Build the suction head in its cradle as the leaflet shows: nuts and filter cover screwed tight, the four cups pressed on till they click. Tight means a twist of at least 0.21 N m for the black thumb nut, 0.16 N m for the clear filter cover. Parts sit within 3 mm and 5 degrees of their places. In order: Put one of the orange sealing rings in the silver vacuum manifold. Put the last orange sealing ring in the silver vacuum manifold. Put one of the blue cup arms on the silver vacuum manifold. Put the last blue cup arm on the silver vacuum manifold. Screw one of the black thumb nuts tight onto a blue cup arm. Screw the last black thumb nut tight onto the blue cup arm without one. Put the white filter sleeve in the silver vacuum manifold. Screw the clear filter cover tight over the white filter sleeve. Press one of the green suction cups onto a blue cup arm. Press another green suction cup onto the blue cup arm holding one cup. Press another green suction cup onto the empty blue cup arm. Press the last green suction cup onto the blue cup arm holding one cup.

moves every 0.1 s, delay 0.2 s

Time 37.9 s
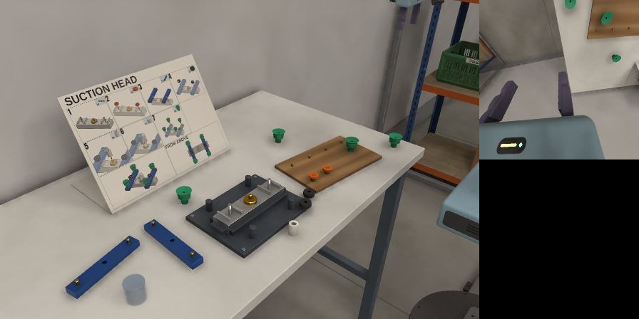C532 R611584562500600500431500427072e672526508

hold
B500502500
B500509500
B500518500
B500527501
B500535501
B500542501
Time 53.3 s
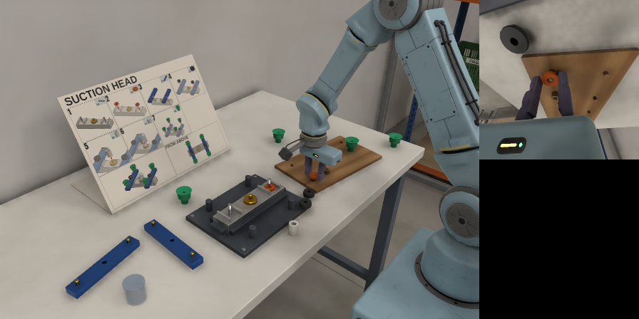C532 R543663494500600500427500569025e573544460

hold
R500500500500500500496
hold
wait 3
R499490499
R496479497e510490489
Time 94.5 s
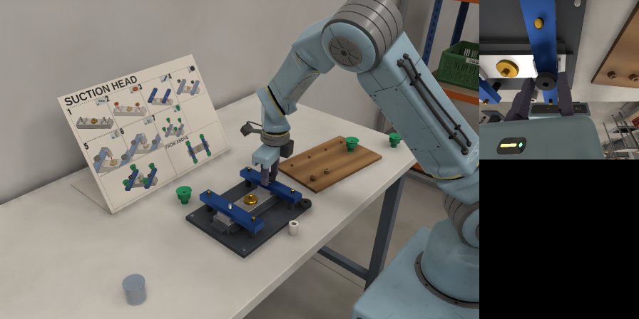C532 R516652477500600500531500595040e545546424

R491500497500442500500
R491500495500441500500
R492500494500441500500
R494500493500442500500
R496499492500440499500
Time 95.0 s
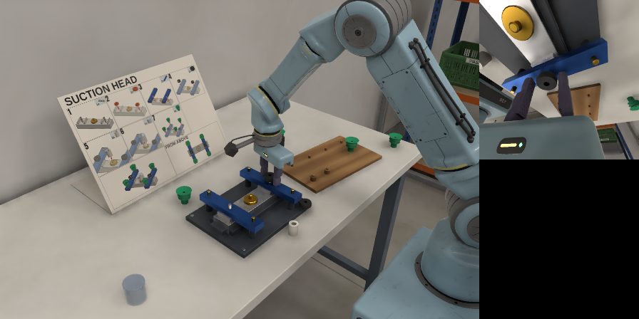C532 R511652476500600500428500569040e551544433

R498499491500441499500
R500500491500442500500
R503500490500442500500
R505500491500441500500
R507500492500441500500
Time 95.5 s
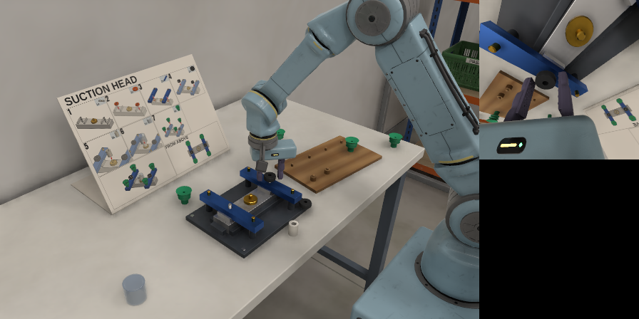C532 R510652472500600500406500465040e557542439

R509500494500442500500
R509500496500442500500
R510500499500441500500
R510500501500442500500
R510500503500442500500
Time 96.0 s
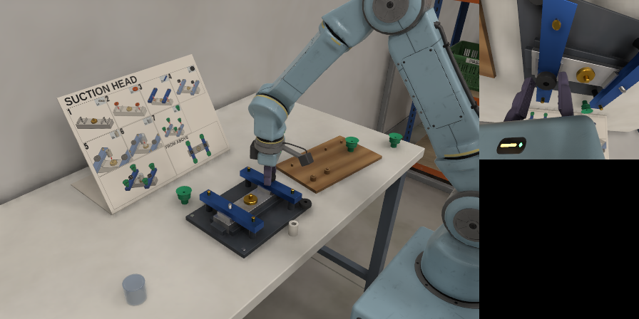C532 R514652468500600500491500400040e565540446

R508500505500444500500
R506501507500444500500
R505502507500444500500
R504501508500446500500
R503501509500446500500
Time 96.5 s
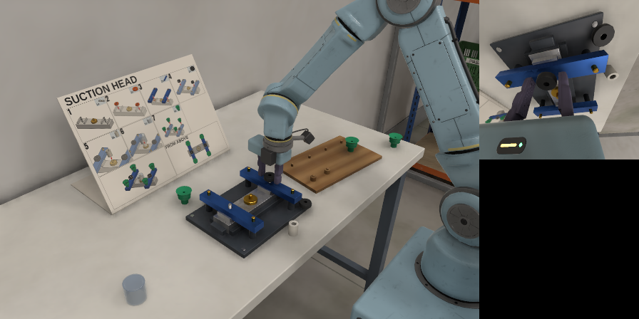C532 R518652471500600500584500446040e572541456

R499500509500447500500
R496500507500447500500
R496500505500461500500
R498501502500483500500
R499500500
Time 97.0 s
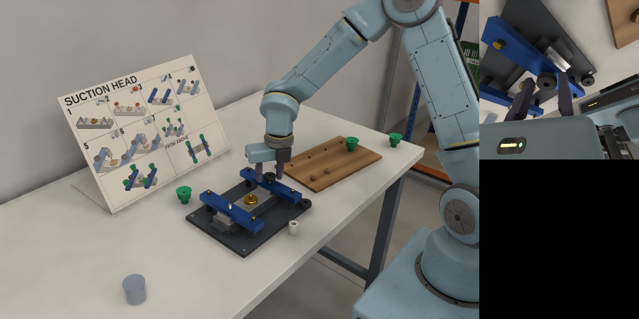C532 R518652475500600500590500543040e577546465

hold
R500500500500500500483
hold
hold
hold
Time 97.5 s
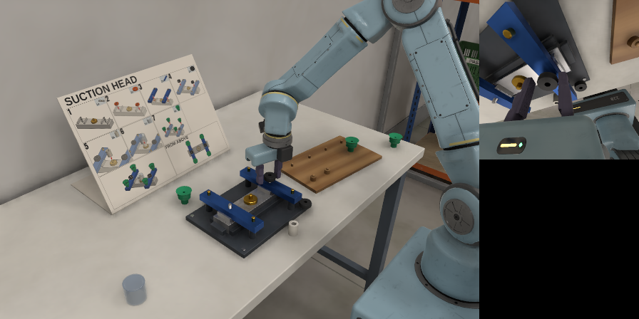C532 R518652475500600500587500549032e577546466

R502500501500501499500
R502499499499515499500
R502499496499536500490
R501498494500550500500
R500498493500554500500
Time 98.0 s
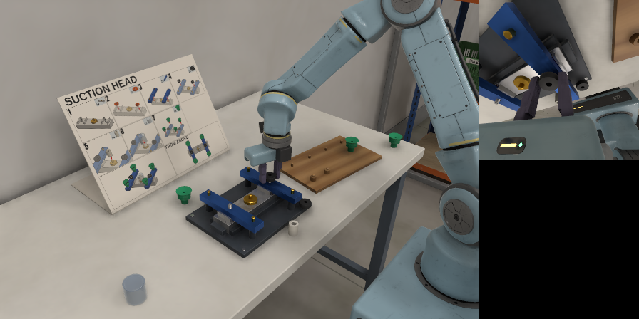C532 R518652474500600500594500535029e576545464

R498499493500555500500
R497499493500556500500
R496499493500556500500
R495498494500555500500
R494498495500555500500
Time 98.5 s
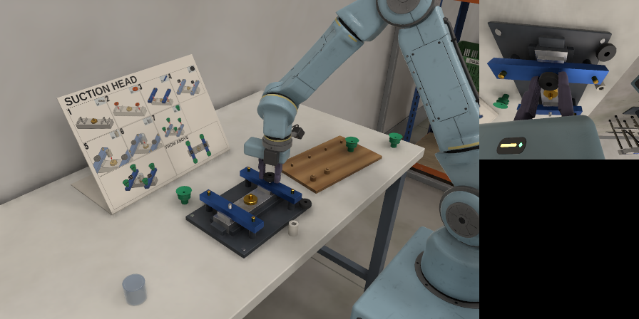C532 R517652471500600500578500437028e570541453

R493498497500558500500
R493499499500559500500
R493499501500559500500
R494498502500559500500
R494498504500559500500
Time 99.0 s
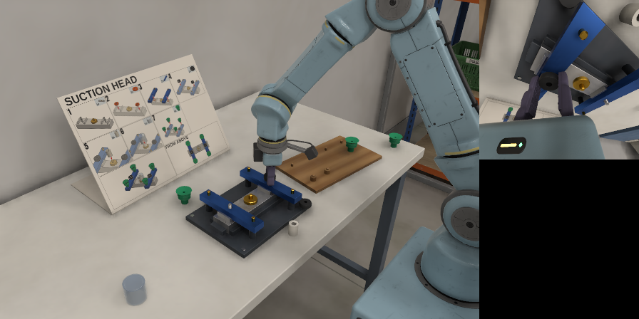C532 R514652469500600500481500402028e562541445

R495498505500559500500
R496498506500558500500
R497498507500560500500
R500498507500559500500
R502498507500559500500e492503490
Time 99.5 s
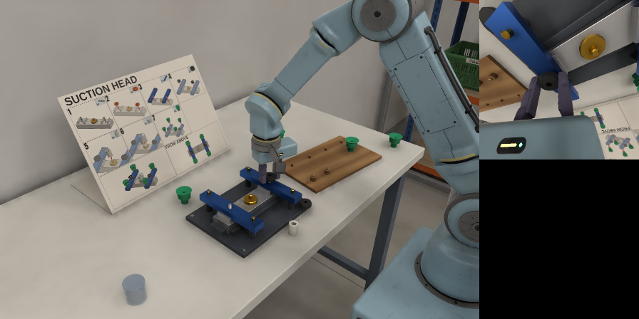C532 R511652472500600500403500475028e555542437

R503498507500559500500
R504498506500559500500
R505499505500559500500
R506499503500559500500
R507499502500559500500
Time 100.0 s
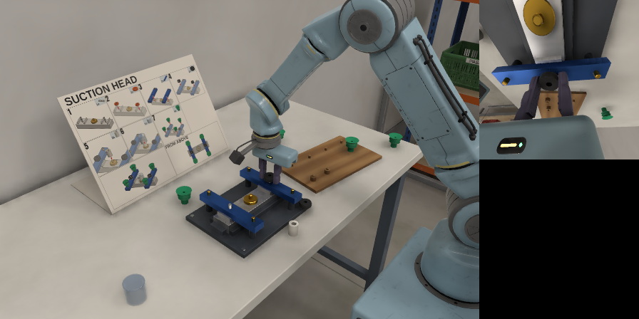C532 R512652476500600500436500577028e549544431

R508499500500559500500
R508499499500559500500
R507499497500558500500
R506499495500559500500
R505499494500559500500
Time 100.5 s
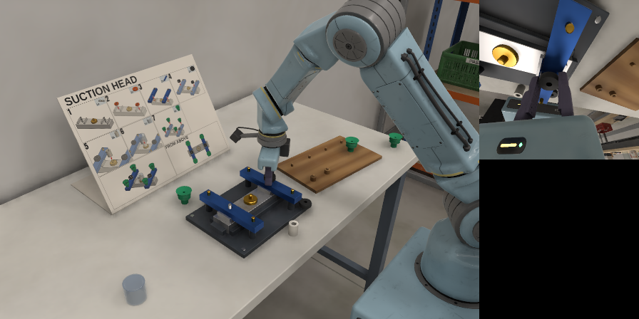C532 R516652476500600500542500591028e542548421

R504499494500559500500
R503499494500554500500
R502499496500534500500
R501499499500511500500
hold
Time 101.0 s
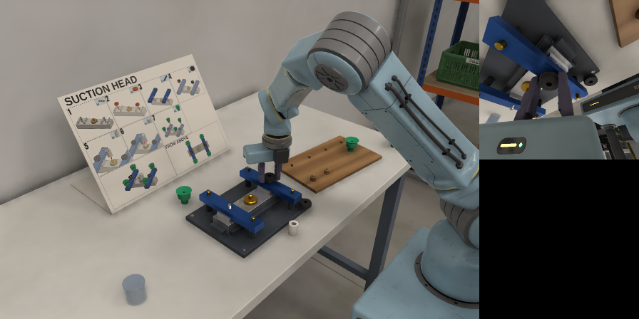C532 R518652473500600500600500509028e534554409

hold
R501499500500500500515
R501499500500500500511
hold
hold
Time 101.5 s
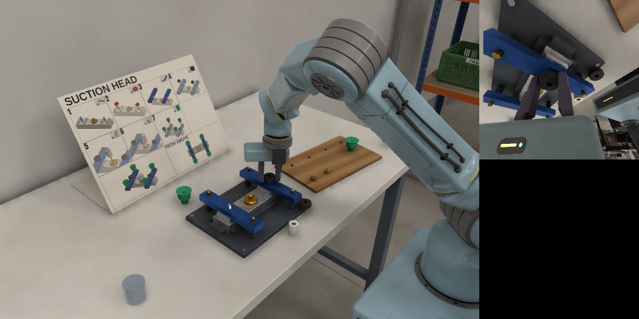C532 R518652473500600500600500505036e534554409

R501500500
R503500500
R503499501500490500500e500501499
R500500504500473500500
R498501505500461500500
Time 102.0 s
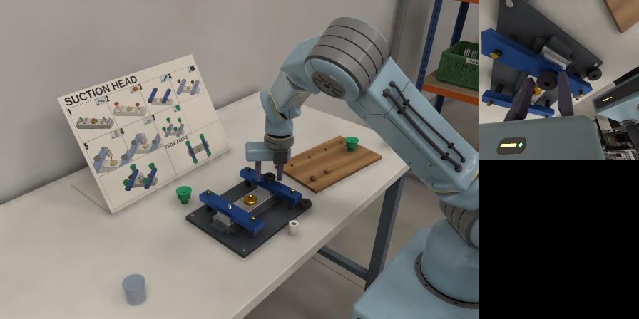C532 R519652473500600500599500511040e535554409

R498500508500453500500
R495499508500446500500
R492499507500442500500
R491500505500441500500
R490500503500441500500
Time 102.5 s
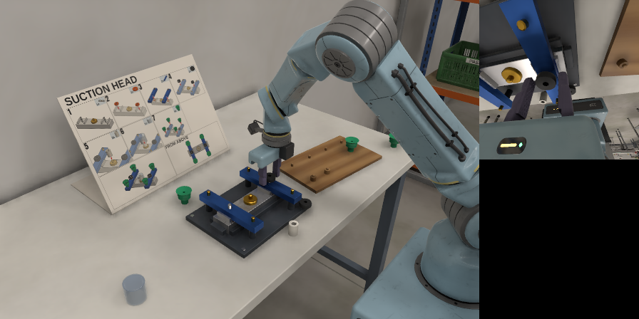C532 R517652477500600500552500585040e541549419

R489500501500441500500
R490500498500441500500
R491500497500440500500
R493499495500441500500
R494500493500441500500
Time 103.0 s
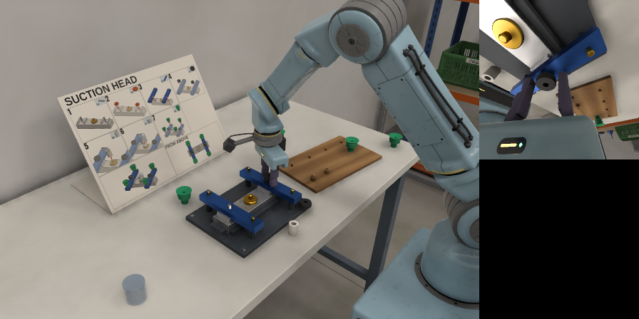C532 R511652477500600501445500584040e548545429

R496500491499442500500
R498500491499441500500
R500500491500442500500
R502500490500441500500
R504500491500442500500
